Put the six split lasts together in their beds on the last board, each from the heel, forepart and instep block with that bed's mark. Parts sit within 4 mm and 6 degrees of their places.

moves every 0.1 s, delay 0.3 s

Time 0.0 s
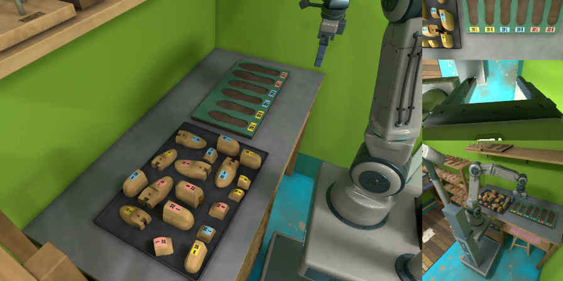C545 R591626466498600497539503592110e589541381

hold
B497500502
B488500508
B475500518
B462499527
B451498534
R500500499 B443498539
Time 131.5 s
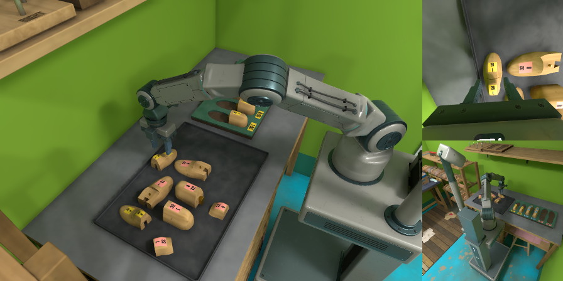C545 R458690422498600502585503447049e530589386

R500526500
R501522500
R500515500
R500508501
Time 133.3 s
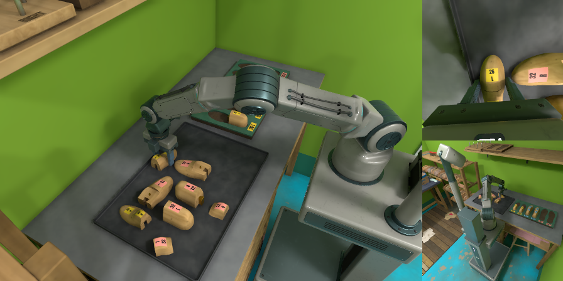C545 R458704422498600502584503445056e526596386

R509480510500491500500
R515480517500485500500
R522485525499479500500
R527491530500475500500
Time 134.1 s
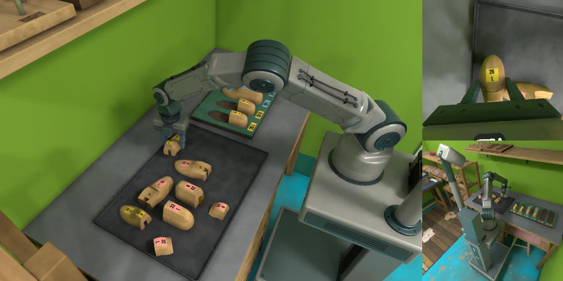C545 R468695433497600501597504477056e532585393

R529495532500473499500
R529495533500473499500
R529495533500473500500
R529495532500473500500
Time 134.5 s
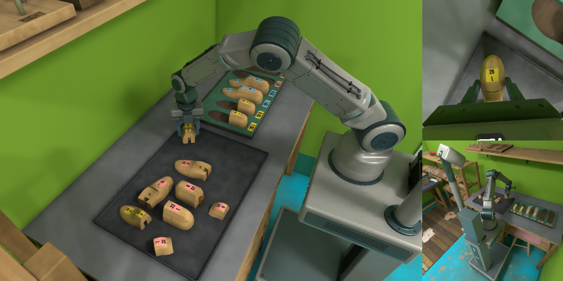C545 R481693447496600500599504516056e537577403

R529496531500473500500
R528496531500473500500
R529497531500473500500
R528497530500475500500
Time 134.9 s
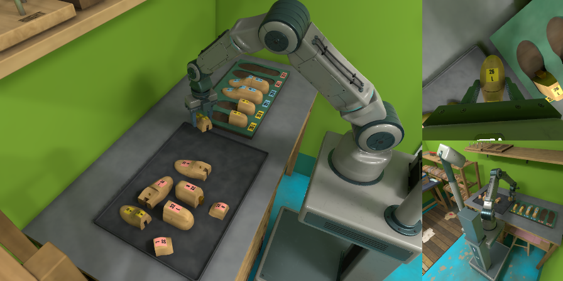C545 R494691460497600499585503553056e543571413

R523499526500479500500
R516500520500484500500
R511502513500489499500
R507503507501493499500
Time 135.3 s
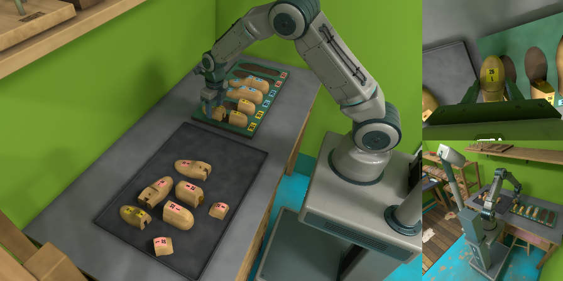C545 R506690473497600498560504580056e550567424

R504504504
R502504502500499500500
R501503501
hold
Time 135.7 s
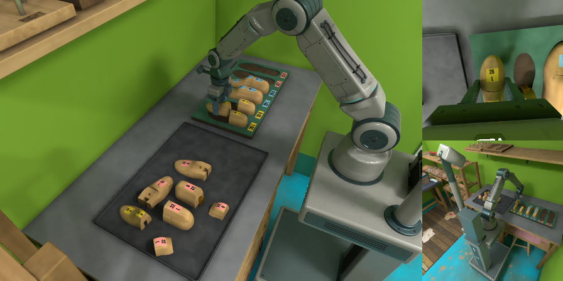C545 R510691478498600498547503588056e553567429

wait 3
R501500499
R502502499500499500500
R502503499
R502503499501500500500
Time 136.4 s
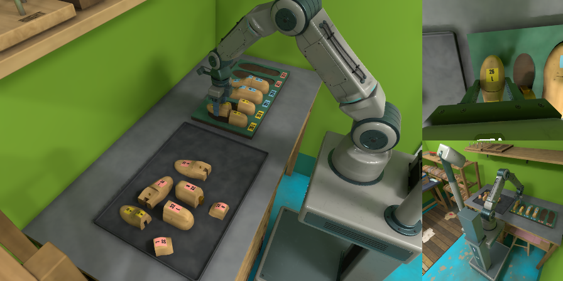C545 R511692478498600497547503588056e553568430

R502503499
R501503499
R501504500
R501504500
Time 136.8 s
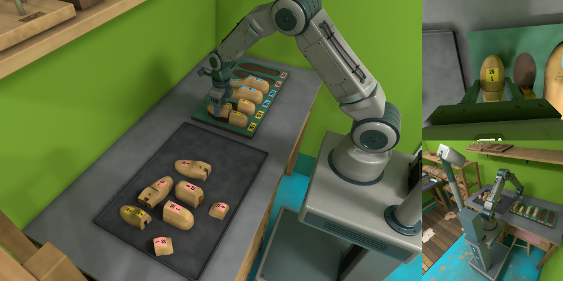C545 R511694478498600498546503589056e553568430

R500503500
R500503500
R500504500
R501505499
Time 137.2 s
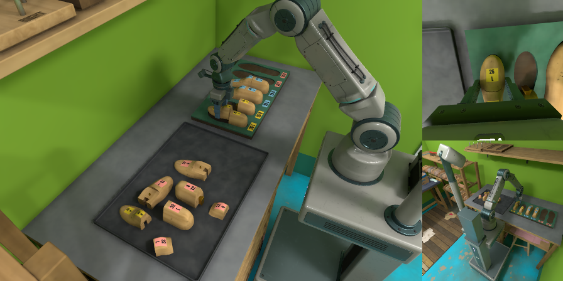C545 R512695478498600498546502589056e552568430

R501506499
R501507500
R500506500
R500505500
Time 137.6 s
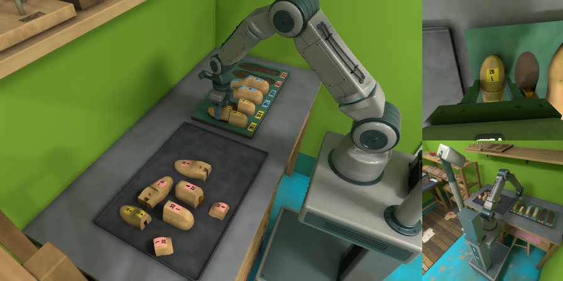C545 R512697478498600498546502589056e552569431

R500505500
R501505500
R500500500
hold
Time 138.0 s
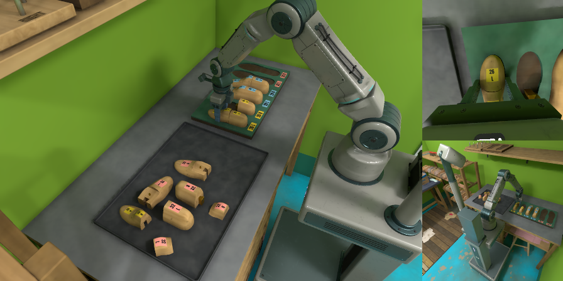C545 R512700478498600498546502589056e551571432

hold
hold
hold
hold
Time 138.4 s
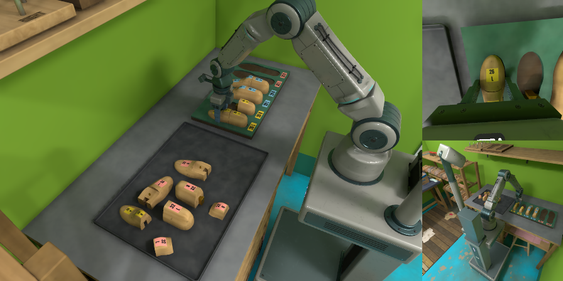C545 R512700478498600498546502589056e551571432

R501500500500500500514
R501500500500500500511
hold
hold
hold
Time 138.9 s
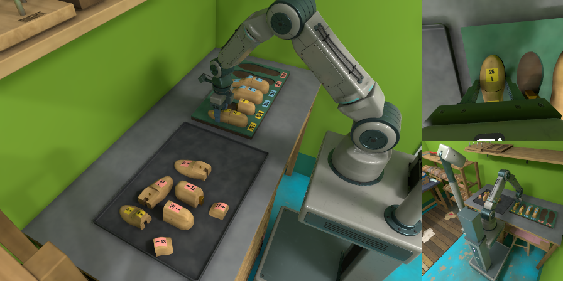C545 R512700478498600498546502589069e551571432

hold
R500493500
R499483500
R498470496
R497462489
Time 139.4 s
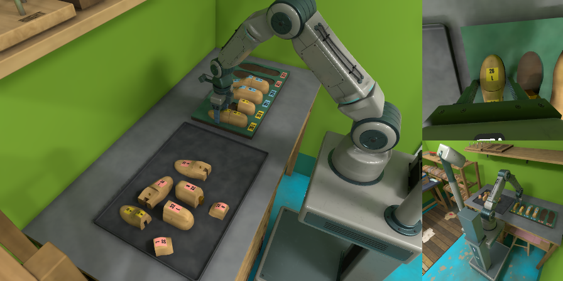C545 R512700478498600498546502589067e551571432

R493464472
R489472457
R483485444
R481494439
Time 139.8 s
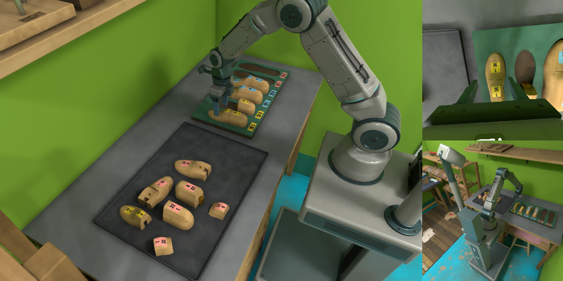C545 R511687474498600498546502589067e555565428

R481500438
R481501439
R482503439499501500500
R482504439
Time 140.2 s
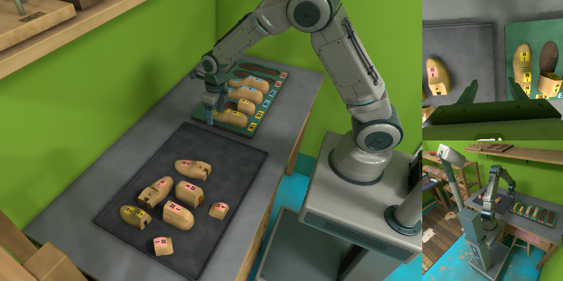C545 R504681451498600499546502589067e557558415

R482503439
R481500438
R481500438e495505468
R480501438e494507467
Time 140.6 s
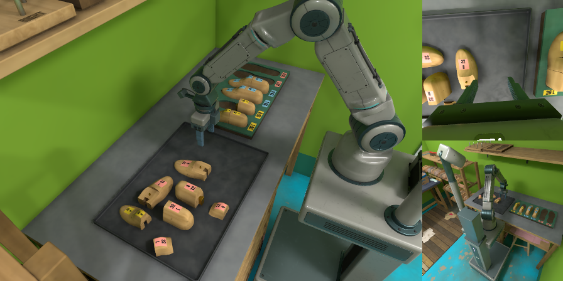C545 R496683426498600498547503588067e556558403

R481502438
R481501438
R481502439
R481502440
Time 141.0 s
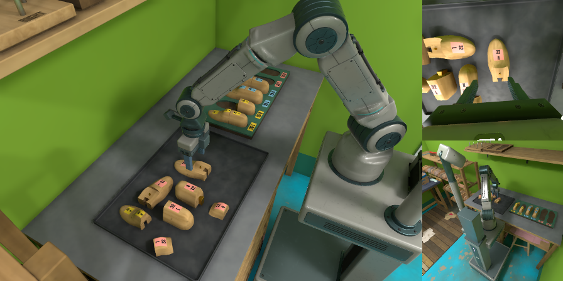C545 R488683399498600498547503588067e553560389

R484503448
R488504459
R492506474499501501500
R496507484
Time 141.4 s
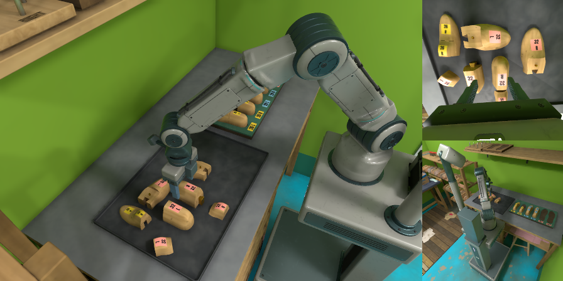C545 R480684374498600498547502588067e550565377

R498506493
R499504497
R499502500
hold
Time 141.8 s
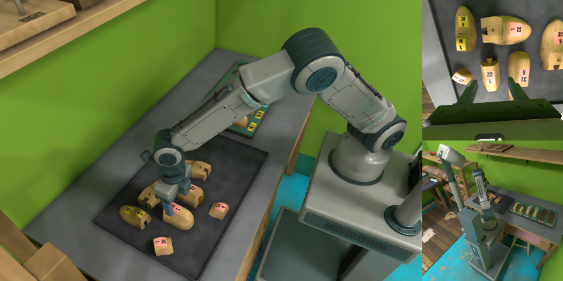C545 R477686364498600497548503588067e548569371

hold
R500500500
R500501500
R501506499
R501512499501499500500
R501521498
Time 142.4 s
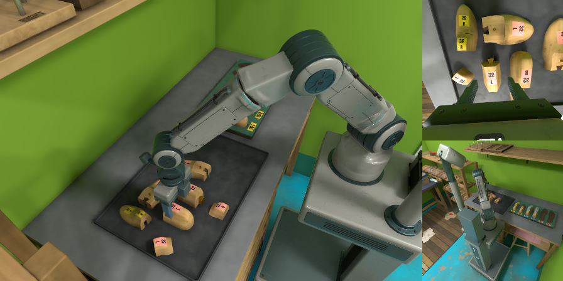C545 R477687363498600497548504588067e547570371

R500528498
R500527499
R500521500
R500513501
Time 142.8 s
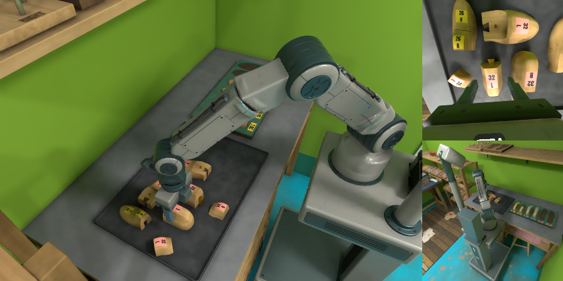C545 R477694363498600498547503588067e545572370

R501509501
R500506500
R500504500
hold
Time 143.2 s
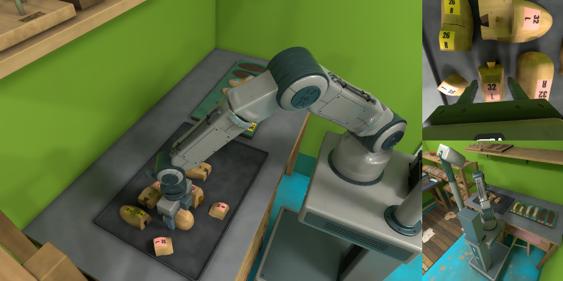C545 R477702363498600498547503588067e542577369

hold
hold
R500500500500500500485
hold
hold
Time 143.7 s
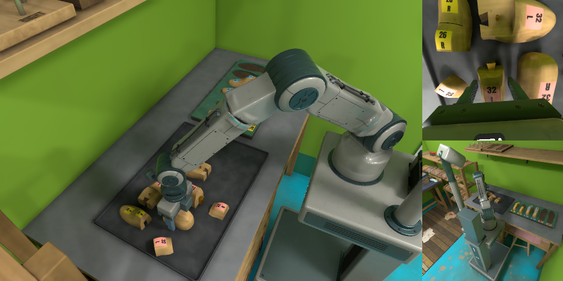C545 R477703363498600498547503588067e541578369

hold
R500500500500500500496
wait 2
R500492500
R501483500
R502468501
R505457505
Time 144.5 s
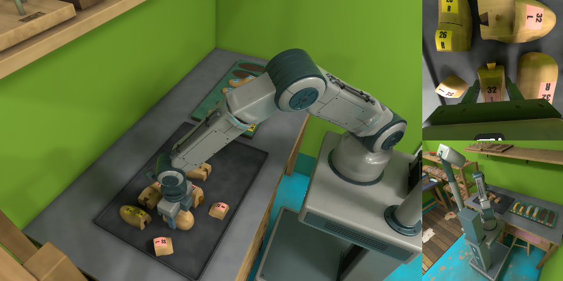C545 R477703363498600498547503588055e541578369

R510455519
R517460535
R523472549e522472523
R527482555e520476524
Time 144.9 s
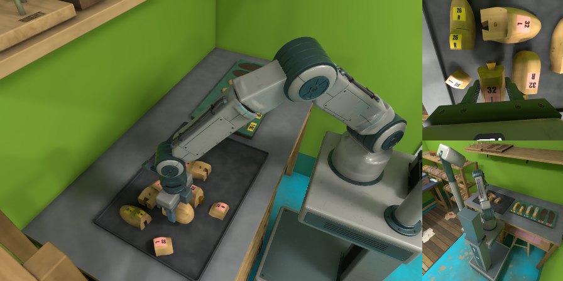C545 R478692364497600498547503588055e546571370

R528492558e516482526
R527497560
R528500560500499499500
R529500559
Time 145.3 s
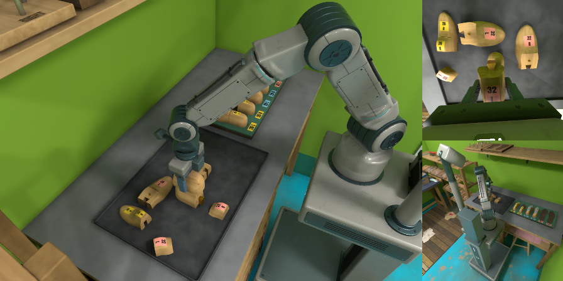C545 R487679381497600498547503588055e556559380

R529499559
R529497560
R529498560
R528499559
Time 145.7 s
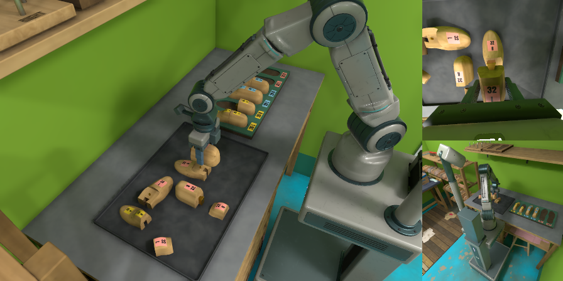C545 R499679406498600498546503589055e561554392

R527500559
R528500559
R529500560
R529500560501499500500
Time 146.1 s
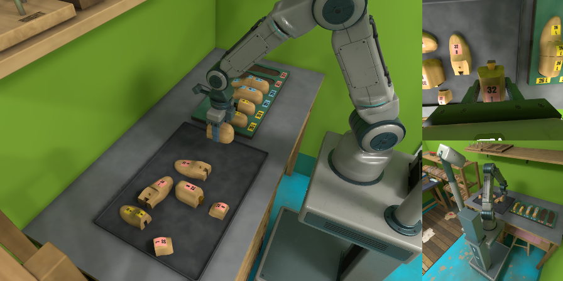C545 R511678431498600498546503589055e566551403

R528500560e502504526
R527500560e501506527
R526499560e501508530
R527500561e502510532
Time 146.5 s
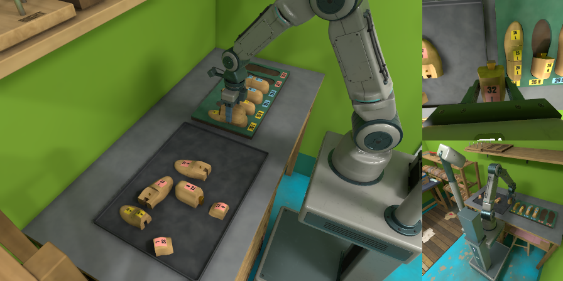C545 R523678456498600498546503589055e568551415

R528500561e503512533
R528500561e504513534
R528499560e504514534
R527499559e505516534
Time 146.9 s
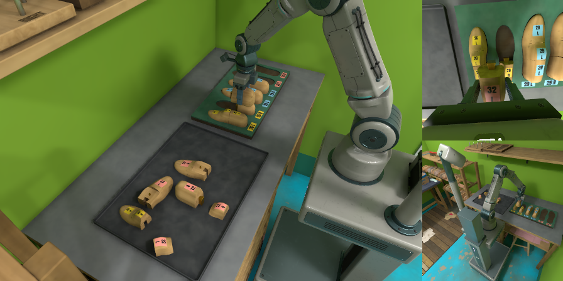C545 R534679481498600498545503589055e569554427

R527499557500499500500e506518534
R528499557
R528500559
R527503560
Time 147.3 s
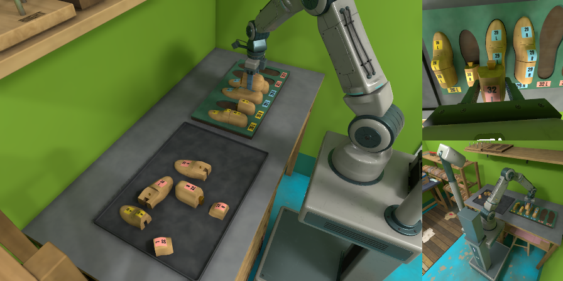C545 R546679507498600498545503589055e571561441

R525511556
R522520548
R515527531
R507530514
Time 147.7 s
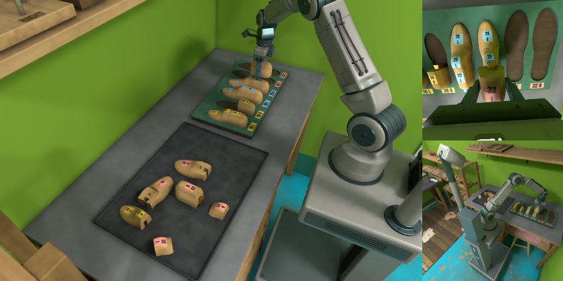C545 R557679531498600497544503590055e574571457

R502525502
R500518499
R500510499
R500506499
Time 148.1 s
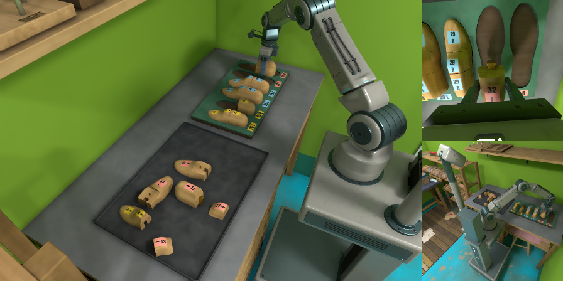C545 R564689545498600497545503589055e577583469

hold
hold
hold
R500500500
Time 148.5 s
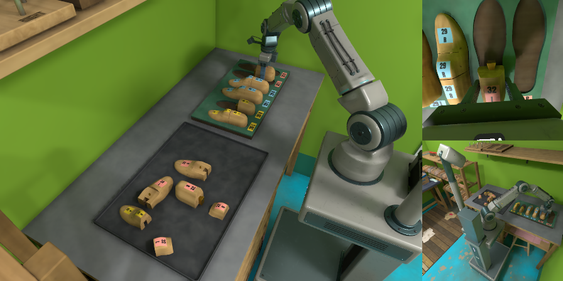C545 R564695545498600498545503589055e577585471

R500501500
R500503499
R501504499
R501504499
R500504500
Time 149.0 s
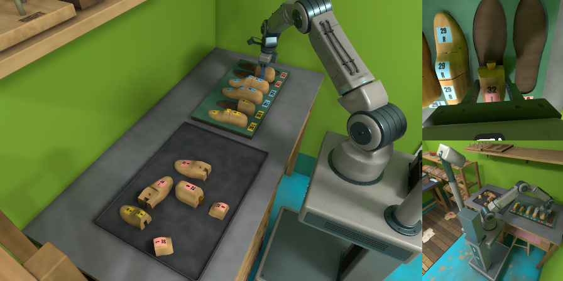C545 R564696545498600498545503589055e577586471

R500504500501499500500
R500504499
R500504499
R500505500
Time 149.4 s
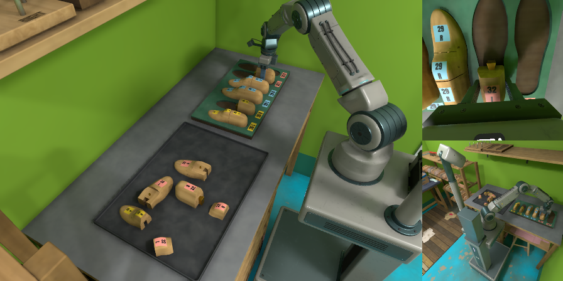C545 R565698545498600498544503590055e576586471

R500505500
R500499500
hold
hold
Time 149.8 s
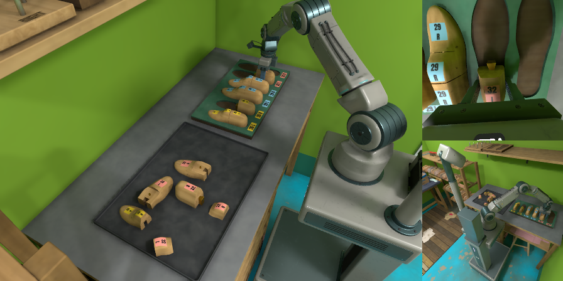C545 R565699545498600498544502590055e576587472

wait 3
R500499500500500500514
R500500499500500500510
hold
hold
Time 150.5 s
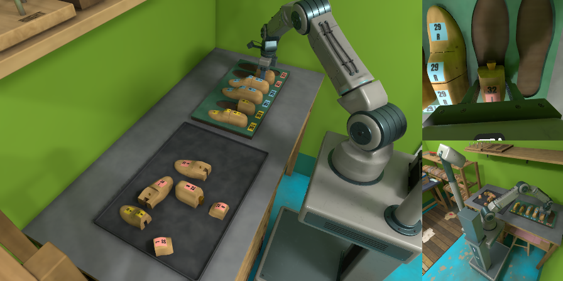C545 R565699545498600499544502590055e576587472

hold
hold
R500492500
R500482500
R500466500
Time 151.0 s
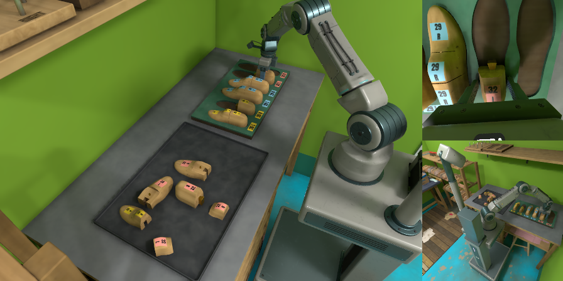C545 R565699545498600499544502590065e576587471

R499457498
R494456489500502500500
R487465475500503500500
R479479458500505500500
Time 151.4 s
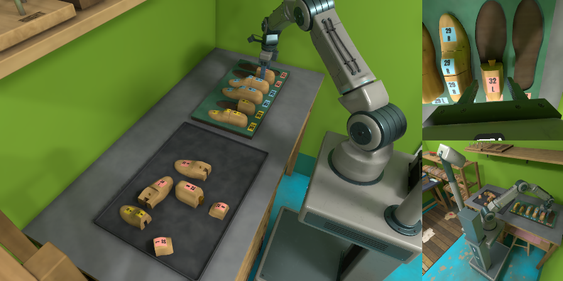C545 R565690545498600499544502590065e577583469

R475491446499506500500
R472500441499507500500
R471504441499508500500
R471505440500508500500
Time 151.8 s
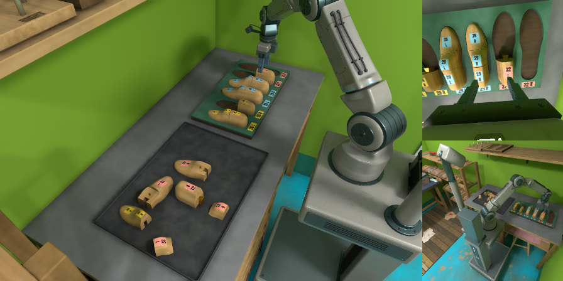C545 R558677532498600499549502587065e576571459

R472505440500507500500
R473503441499507500500e488486464
R474502442499507500500
R473502440499507500500
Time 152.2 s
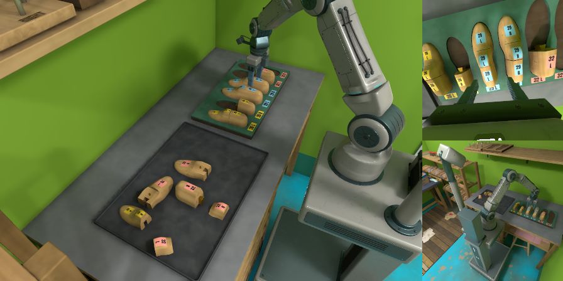C545 R546679507497600499558502581065e572561443

R473503438500507500500
R472503439500508500500
R471503440499508500500
R470502441499507500500
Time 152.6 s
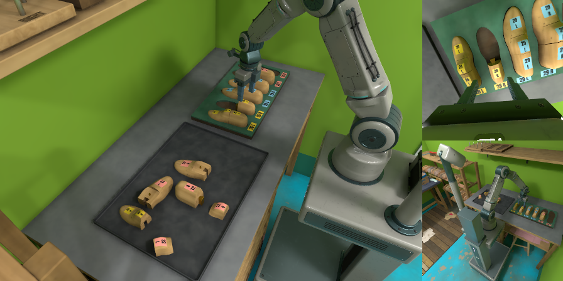C545 R535680482497600499566503575065e568556428

R470503440499507500500
R471503440500507500500
R472503441500507500500
R472502442499507500500
